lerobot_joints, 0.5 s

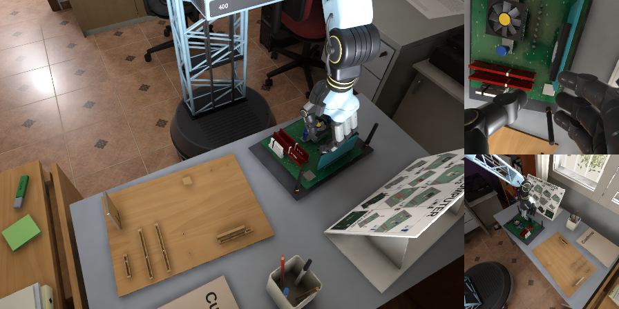R joints -3 41 -8 99 7 40 -26, 747 -36 896, 0 0 -100, 95 30 0, 36, tips 0 -31 176, 30 29 178, 0 28 178, -30 29 178. Torso joints 505. Camera 1147 -508 1552, -55 27 -79, 45 89 -1
{"j1.pos": -2.6, "j2.pos": 40.7, "j3.pos": -7.6, "j4.pos": 99.3, "j5.pos": 7.4, "j6.pos": 40.3, "j7.pos": -26.1, "grip.pos": 24, "thumb_x.pos": 0.0, "thumb_y.pos": -30.8, "thumb_z.pos": 175.7, "index_x.pos": 30.3, "index_y.pos": 28.9, "index_z.pos": 178.2, "middle_x.pos": 0.0, "middle_y.pos": 28.4, "middle_z.pos": 177.9, "ring_x.pos": -30.3, "ring_y.pos": 28.8, "ring_z.pos": 178.0, "t1.pos": 505.4}

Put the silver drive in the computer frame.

{"j1.pos": 9.3, "j2.pos": 39.7, "j3.pos": -4.1, "j4.pos": 99.8, "j5.pos": 4.0, "j6.pos": 40.5, "j7.pos": -44.1, "grip.pos": 24, "thumb_x.pos": 0.0, "thumb_y.pos": -31.0, "thumb_z.pos": 175.4, "index_x.pos": 30.3, "index_y.pos": 29.2, "index_z.pos": 177.6, "middle_x.pos": 0.0, "middle_y.pos": 29.1, "middle_z.pos": 177.8, "ring_x.pos": -30.3, "ring_y.pos": 29.0, "ring_z.pos": 178.0, "t1.pos": 505.4}
